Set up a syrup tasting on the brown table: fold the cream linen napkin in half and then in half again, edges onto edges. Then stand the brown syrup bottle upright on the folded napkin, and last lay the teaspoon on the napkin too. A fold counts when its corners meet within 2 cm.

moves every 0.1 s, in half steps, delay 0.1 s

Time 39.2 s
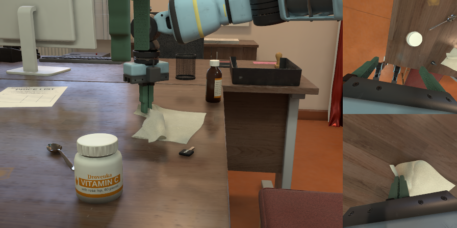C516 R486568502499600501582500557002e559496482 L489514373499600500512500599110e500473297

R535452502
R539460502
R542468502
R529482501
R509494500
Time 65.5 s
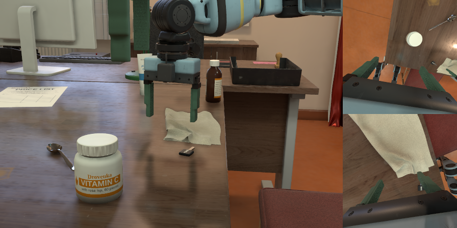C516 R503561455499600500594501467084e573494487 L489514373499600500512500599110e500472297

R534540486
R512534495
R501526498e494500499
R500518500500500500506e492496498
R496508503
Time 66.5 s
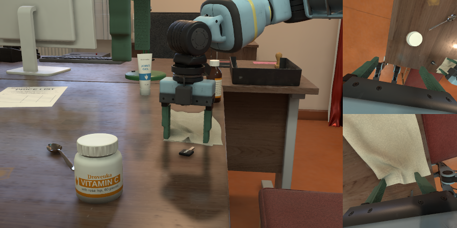C516 R510571452500600500597500475078e575495487 L489514373499600500512500599110e500472297

R492506503
R494506503
R489506503501502503500
R481506506501506503500
R470506509501512503500
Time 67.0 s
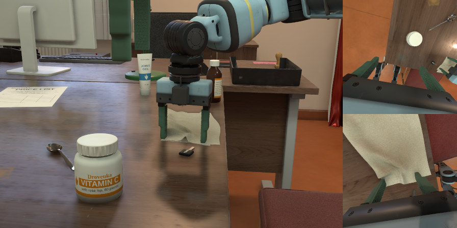C516 R508571452500600500597500475078e574495487 L489514373499600500512500599110e500472297

R464506513501520503500
R462506512501522503500
R462506512501522503500
R466506509501516503500
R474504507501510503500
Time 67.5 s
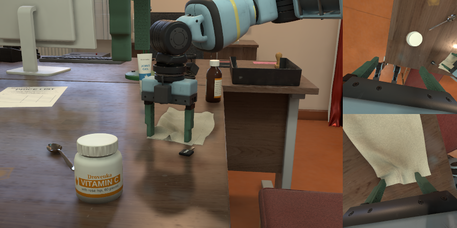C516 R499571455500600500591500459078e567496485 L489514373499600500512500599110e500472297

R485496503
R493482501
R497464496500496500500
R498452490500492500500
R500448487500492500500
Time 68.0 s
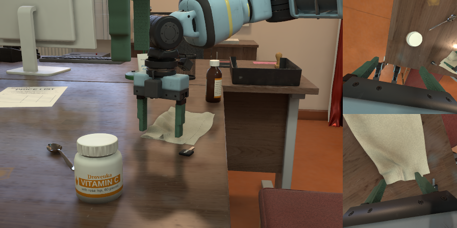C516 R496567455499600500590501456078e565495484 L489514373499600500512500599110e500472297

R500450487500492500500e500480500
R500468491
hold
hold
hold
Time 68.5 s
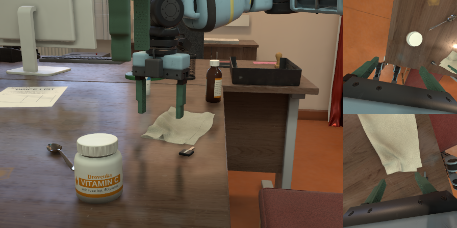C516 R496558453499600500592501461078e566491484 L489514373499600500512500599110e500472297

hold
R512530502500492500477
R522560505500486500475
R520562506500490500500
R509546500
R501532498500498500500
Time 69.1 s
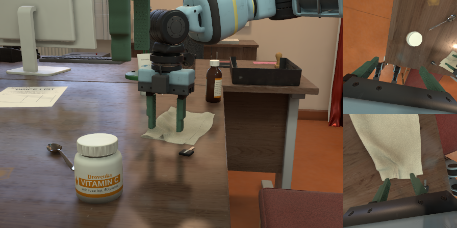C516 R499567454500600500595500467053e567494485 L489514373499600500512500599110e500472297

R500522500500498500506
R502512501
R507508499500500500509
R511508497
R513508498500500500510
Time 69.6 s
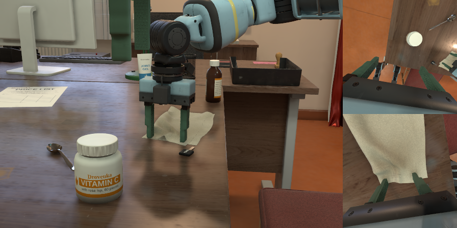C516 R499571453499600500595501469067e567496485 L489514373499600500512500599110e500472297

R513508498
R513508498
hold
R504506500502502501504
R504490500
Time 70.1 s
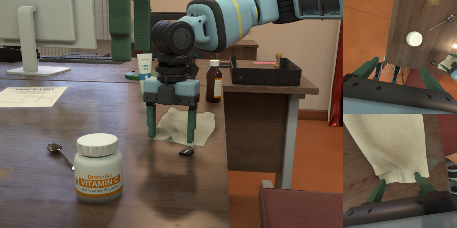C516 R502571452500600500595500469077e569496485 L489514373499600500512500599110e500472297

R504468497500500500519
R500444496e508482502
R500434491e502474501
R499454493e500482500
Re498496499
